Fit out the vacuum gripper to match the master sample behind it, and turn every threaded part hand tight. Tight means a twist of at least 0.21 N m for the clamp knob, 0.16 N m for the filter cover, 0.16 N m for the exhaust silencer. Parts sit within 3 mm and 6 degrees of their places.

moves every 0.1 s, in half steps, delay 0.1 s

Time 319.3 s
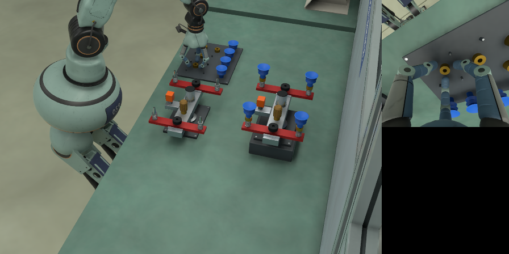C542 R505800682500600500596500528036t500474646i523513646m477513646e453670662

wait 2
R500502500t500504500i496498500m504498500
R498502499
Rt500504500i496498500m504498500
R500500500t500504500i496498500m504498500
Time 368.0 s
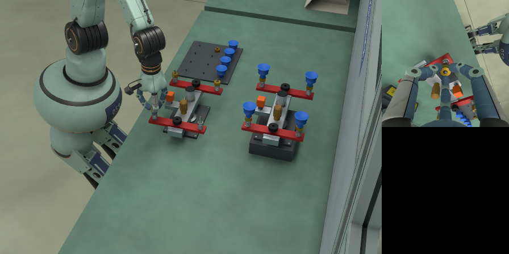C542 R470776584500600500480500598015t500485646i513508645m486508646e431663643

R500512500
R500508500
R500504500
R500502500
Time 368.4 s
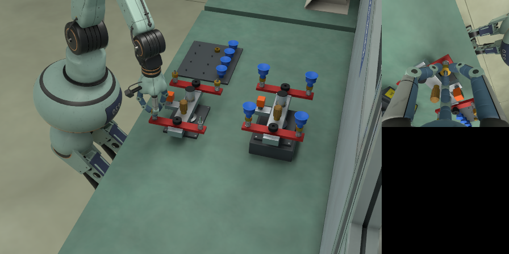C542 R470778584500600500480500598015t500485646i513508645m486508646e432663642

hold
hold
Rt500506498i493497497m508494496
R500496500t500501500i499500500m501500500
R500490500t500498500i502501500m498501500
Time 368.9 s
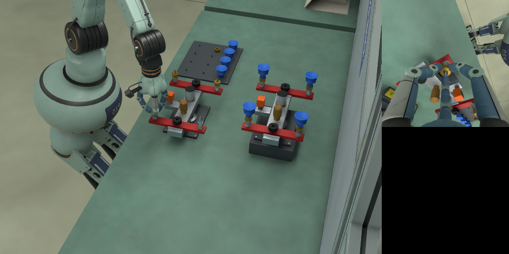C542 R470778584500600500480500598015t500485646i513508645m486508646e432663642

R500480500t500496500i504502500m497502500
R502464505t500491500i508504500m493504500
R506450514t500491500m493504500
R518450539t500494500m495503500
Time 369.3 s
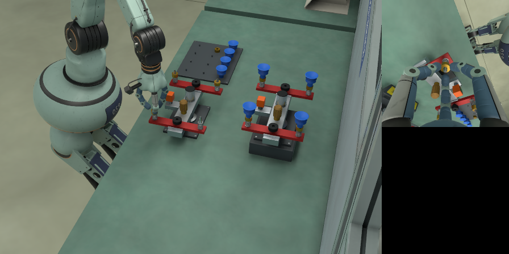C542 R470772585500600500480500598028t500478646i519511646m481511647e429662647

R531458566i502501501m498501500
R542472588
R547486601
R550498607
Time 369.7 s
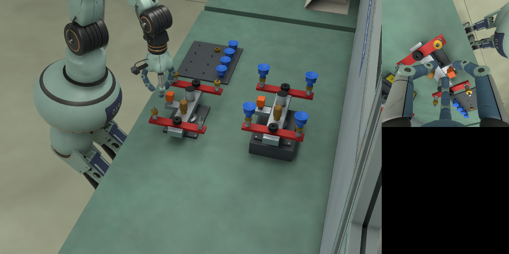C542 R476764598500600499480501598035t500474646i522513647m478513647e424660654

R552506608
R553512606503498499500
R554518609
R552522608
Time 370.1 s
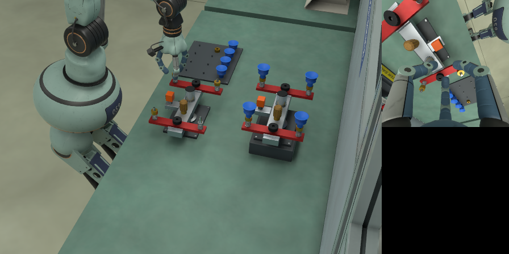C542 R489765625499600499479501598035t500474646i522513647m478513647e420659655

R552522608
R552524608
R550528607
R552530604503498499500
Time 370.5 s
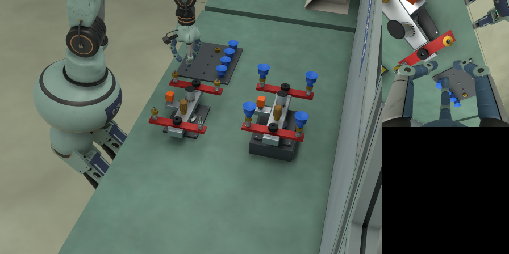C542 R499770649499600499479501598035t500474646i522513647m478513647e428661653

R554530605
R552532604
R551534606
R552534604
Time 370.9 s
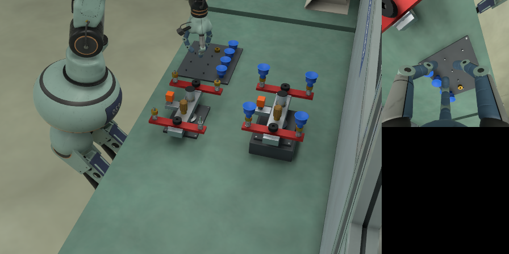C542 R510777672499600499478501598035t500474646i522513647m478513647e443665658

R552536604
R552540604503498499500
R551542601
R541540582
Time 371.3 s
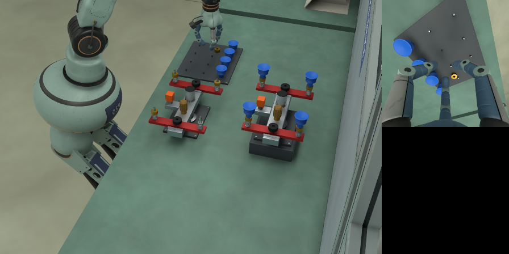C542 R521785695499600499478501597035t500474646i522513647m478513647e458673668

R528534562
R517526541
R510520523501500498500
R506514510
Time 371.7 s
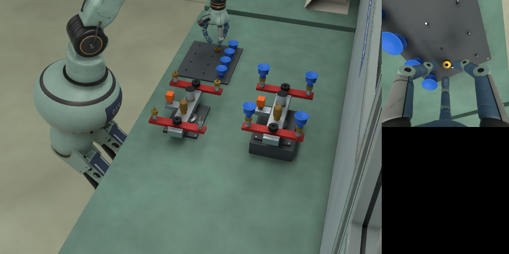C542 R527791707499600499478500597035t500474646i522513647m478513647e465679674

R503508504
hold
hold
hold
R499510497
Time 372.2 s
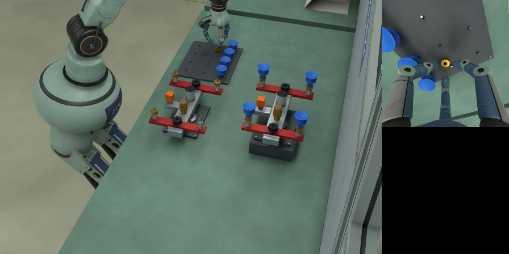C542 R527793708500600500477500597035t500474646i522513647m478513647e465679674

R499518497
R498520499
R500520500
R500520500
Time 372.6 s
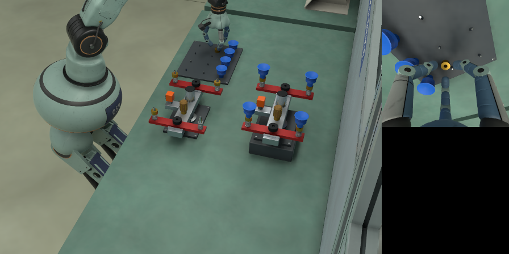C542 R527796708500600500477500597035t500474646i522513647m478513647e467681675

R500520500
R500514500
hold
R498502499
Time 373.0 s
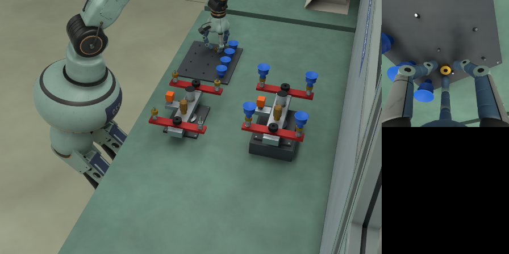C542 R527800708500600500478500597035t500474646i522513647m478513647e468682675

hold
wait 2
Rt500505500i495497500m504497500
R500502500
Ri495497500m504497500
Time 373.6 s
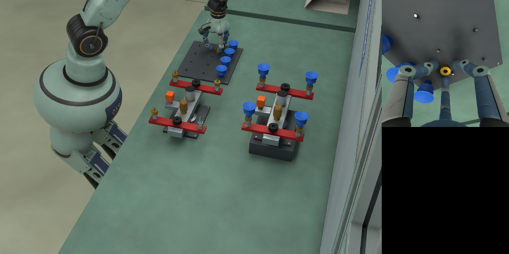C542 R527800707500600500477500597029t500478646i519511647m480511647e468682675

R500502500t500505500i495497500m505497500
Ri495497500m505498500
Rt500504500i495497500m505498500
Rt500505500i495497499m505497499
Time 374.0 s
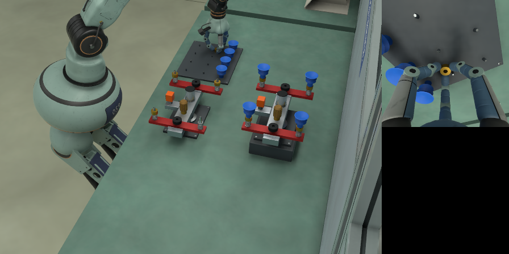C542 R527800707500600500478500597019t500482647i514508647m484509647e468682675

Rt500501500i498499499m502499499
Rt500504498i492496496m507496496
Rt500509495i486492492m514493492
R500496500t500513493i482490489m517490490
R501490498m517491491
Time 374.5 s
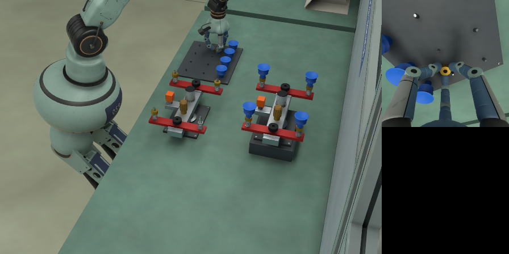C542 R527800707500600500478500597016t500483646i514508647m485508646e468682675

R498478490m516492491
R496468478t500511495
R492460455
R489458431
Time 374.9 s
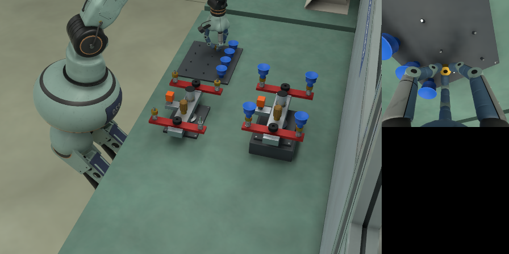C542 R526795704500600500477500597015t500484646i513508647m486507646e464678671

R485456408
R484456397
R484458392
R485462391
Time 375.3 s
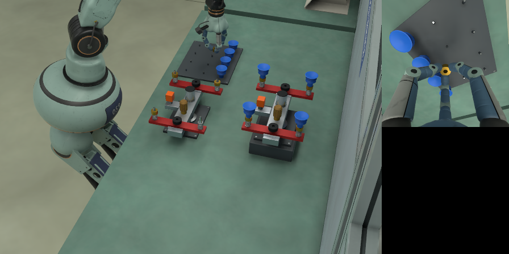C542 R523785683500600500478500597015t500484646i513508647m486507646e455671661

R482466387
R482470387
R482472387
R483472385i483490490m516493492
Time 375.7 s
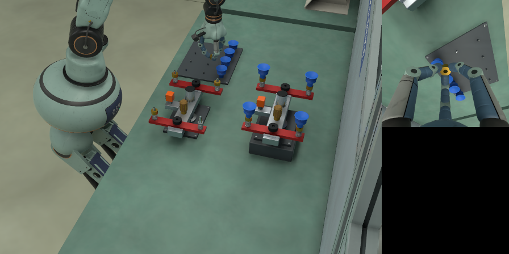C542 R520778658500600501477499597015t500484646i513508647m486507646e446667653

R483472385
R484474383497502501500
R484476383
R483480385
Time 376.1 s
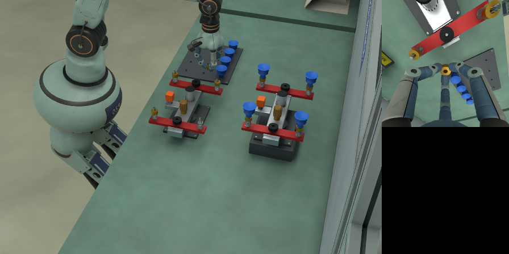C542 R517772636500600501478499598015t500484646i514508647m486508646e443666650

R481482384
R483482385
R484482383
R484486383
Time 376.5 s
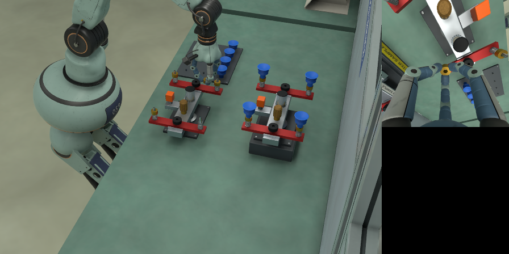C542 R513767607500600500478500598015t500484646i514508647m486508646e444667642

R483490381
R483496385
R485502400m516494492
R488508424
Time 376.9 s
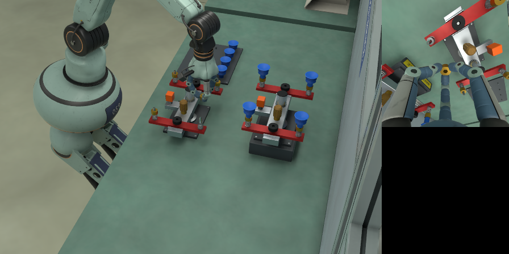C542 R509766582500600500478500598015t500484646i514507647m486508646e448671633

R491514452
R495516475500502500500
R498512490
R501508498498500499500
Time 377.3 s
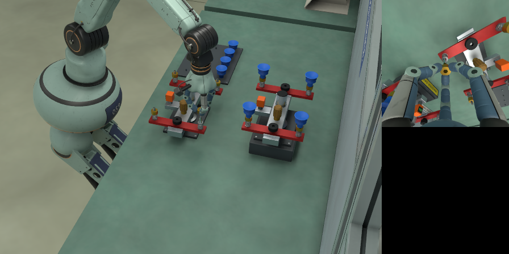C542 R507768573500600501479499598015t500484646i514507647m486508646e449673629

R502504501
R500502500
R500502500
hold
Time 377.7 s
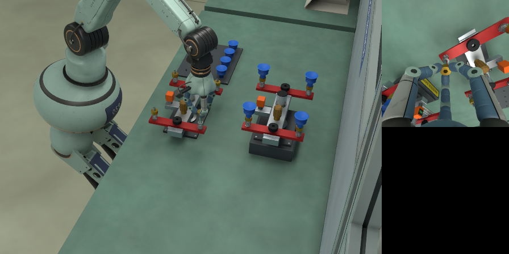C542 R508769572500600500479500598015t500484646i514507647m486508646e450674628

hold
R499504502498500504500
R499508502499500506500
R500510500
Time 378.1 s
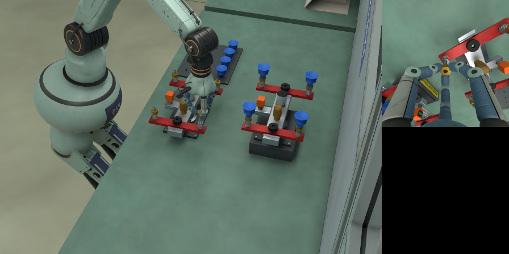C542 R507770573498600499479500598015t500484646i514507647m486508646e451674628

R500510500
R500510500
R500508500
R500506500
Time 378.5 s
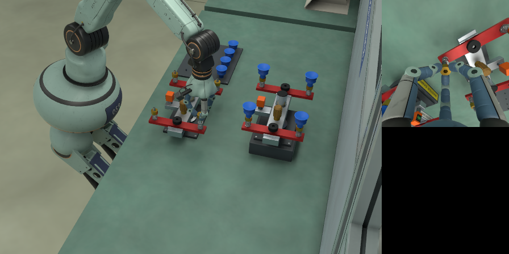C542 R507772573498600499479500598015t500484646i514507647m486508646e451675628

R499504502
hold
R500500500
hold
hold
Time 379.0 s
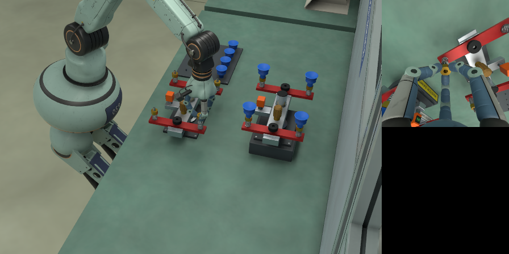C542 R507773573497600499479500598015t500484646i514507647m486508646e451675628

R500506500
R500512500
R500512500
R500512500
R500512500
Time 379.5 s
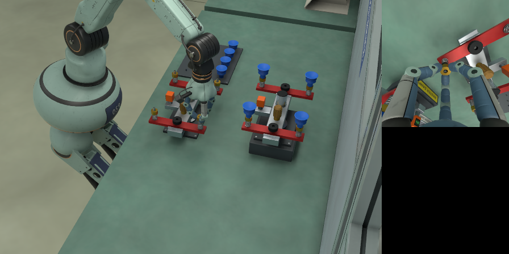C542 R507775573497600499479500598015t500484646i514507647m486508646e452675627

R500512500
R500510500i482491489m516494492
hold
R500502500
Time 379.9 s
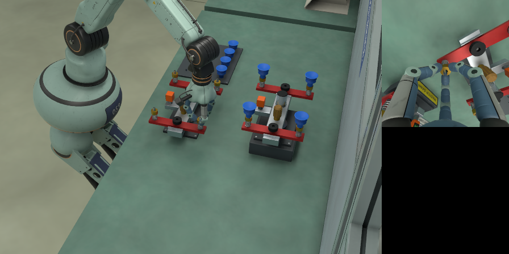C542 R507777573497600499479500598015t500484646i514507647m486508646e453676627

hold
hold
R500498500t500508496i486493492m512495494
R500496500t500503499i495497498m504498499
R500490500t500499500i501500500m499501500
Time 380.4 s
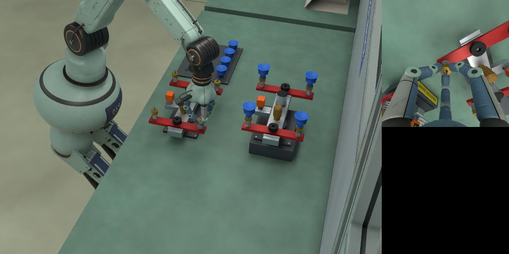C542 R507777573497600499479500598015t500484646i514508647m486508646e453676627

R501482503t500497500i503501500m497502500
R503468511t500495500i504502500m496502500
R507458526500502500500t500485500i513508499m488507500
R512464554500504500500i511507499
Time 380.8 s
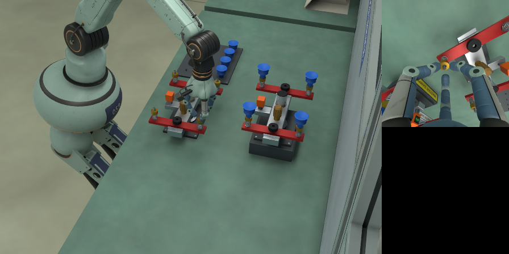C542 R508772574498600499479500598023t500480646i517509647m483510647e451675628

R519472580500504500500t500491500i508505500m492505500
R525482599500506500500t500498500
R527488609501508498500
R527494613503508499500
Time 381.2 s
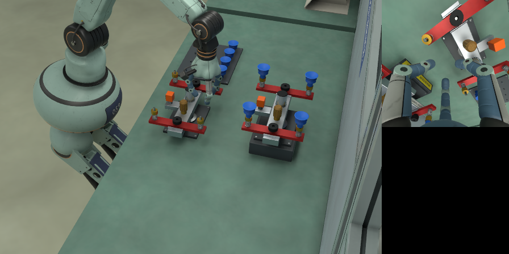C542 R512767593498600499483501599046t500469646i527515647m473516647e448670637

R527498616503508499500
R529502612501508498500
R529506612501508498500
R529510612503508499500
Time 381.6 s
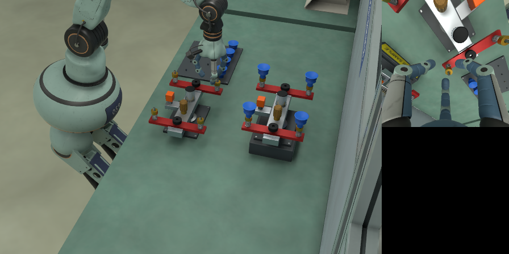C542 R519767622499600498490501600046t500469646i527515647m473516647e445667647

R529514610503510499500
R530520611503510499500
R529528610503508499500
R527538604503508499500
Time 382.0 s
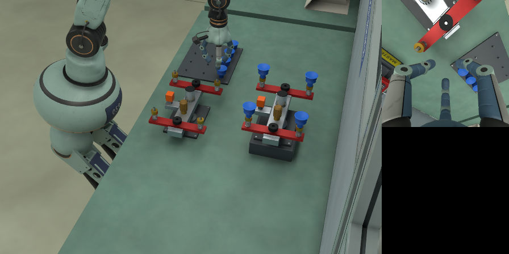C542 R525771646499600499497501600046t500469646i527515647m473516647e448668652

R526546597503508499500
R522552575503506499500
R515554549501504498500
R506542523501504498500
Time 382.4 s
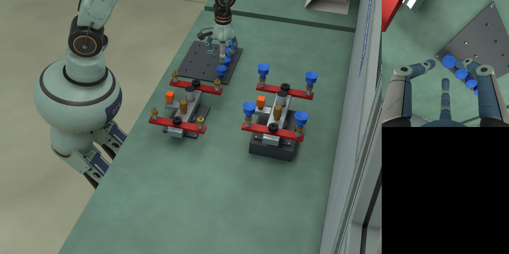C542 R529782663499600499502501600046t500469646i527515647m473516647e456672656

R500530509
R499516502
R502506501
hold
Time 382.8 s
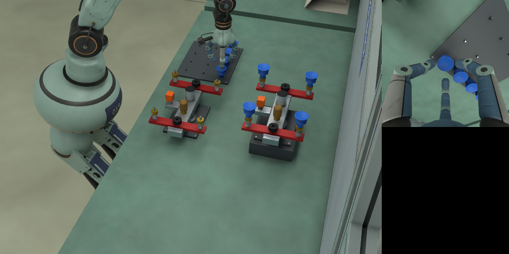C542 R529786664500600500503500600046t500469646i527515647m473516647e459673657

hold
hold
R498510499t500495500i504503500m496502500
R499520497
R501522498m496502500
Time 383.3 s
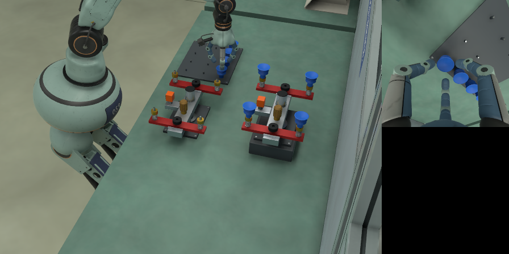C542 R529787664500600500503500600050t500467646i528516647m472517647e459673657

R500522500
R498520499
R498520499
R500514500
